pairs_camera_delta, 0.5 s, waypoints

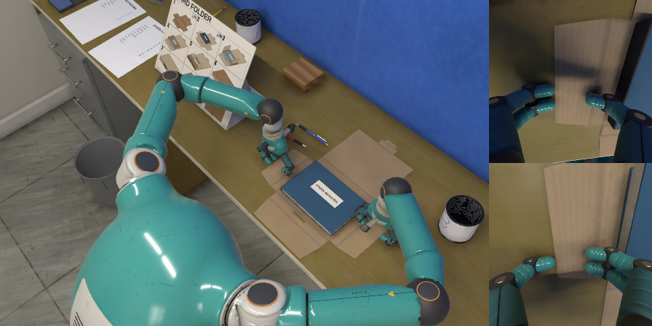R 365 191 1451, -1 52 85, -65 -66 39, 40, tips 0 -29 130, 12 28 130, -12 27 131. L 104 13 1607, 14 66 73, 63 51 -59, 40, tips 0 29 129, 12 -28 130, -12 -28 130. Base. Camera 1302, -7 -60 -80

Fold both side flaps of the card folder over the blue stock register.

R: position x=-2 y=-2 z=+2 rotation rx=+0.1 ry=-0.2 rz=+0.1 grip=-1 thumb thumb_x=+0 thumb_y=+0 thumb_z=+1 index index_x=+0 index_y=+1 index_z=+0 middle middle_x=+0 middle_y=-1 middle_z=+0 | L: position x=+2 y=+3 z=-1 rotation rx=-0.1 ry=+0.1 rz=+0.0 grip=-1 thumb thumb_x=+0 thumb_y=+1 thumb_z=+0 index index_x=+0 index_y=+0 index_z=+0 middle middle_x=+0 middle_y=+0 middle_z=+0 | base forward=+0 left=+0 turn_left=+0.0
